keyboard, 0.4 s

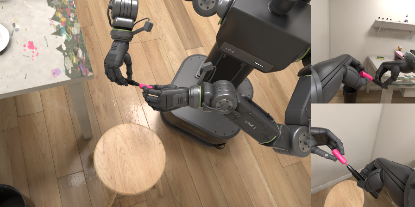R 20 720 400, 40 82 -41, -60 -11 -80, 9, tips 13 30 104, 18 53 107, 4 52 107, -10 50 102, -23 65 91. L 80 669 349, -65 57 50, 74 35 57, 7, tips 12 -29 104, 17 -51 105, 3 -47 105, -11 -45 102, -23 -46 92. Camera 1537, 13 90 41, 99 -15 0

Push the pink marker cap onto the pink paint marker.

R> x9 L> a13 f14 w11 x7
